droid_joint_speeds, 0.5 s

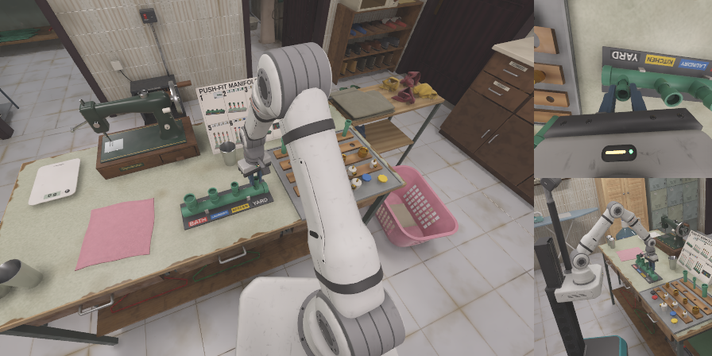R joints -22 43 105 0 32 -11, 548 202 98, 0 0 -100, -55 83 0, 24. Torso joints 580. Camera -1 151 805, 62 1 -78, 1 -100 0

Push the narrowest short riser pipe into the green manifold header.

[0.00, 0.00, 0.00, 0.00, 0.00, 0.00, 0.69, 0.000]
